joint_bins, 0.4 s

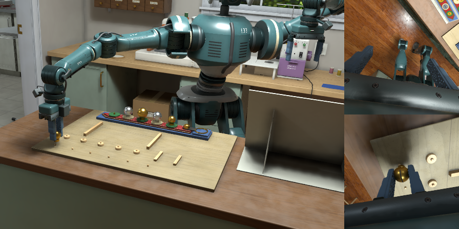R joints 80 73 -94 41 -81 78 -91, 392 -699 51, 0 -1 -100, -85 53 0, 26. L joints -33 133 59 113 129 -90 56, 364 204 322, 0 0 -100, 0 -100 0, 110. Torso joints 380. Base. Camera 1587 -614 581, -90 24 -35, 23 97 6

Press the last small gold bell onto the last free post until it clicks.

136 190 132 243 109 132 183 0 128 128 128 128 128 128 128 255 128 128 128 128
